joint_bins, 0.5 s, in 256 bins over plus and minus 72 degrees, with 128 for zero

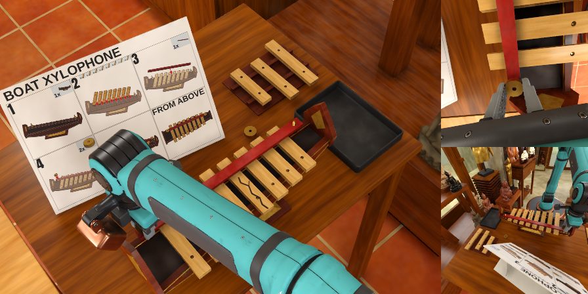R joints -19 8 95 1 76 -88, 705 220 138, 1 2 -100, -96 -28 -1, 27. Camera 160 292 1140, 52 -24 -82, -49 -87 -5

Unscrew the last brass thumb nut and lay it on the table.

128 128 127 127 129 26 52
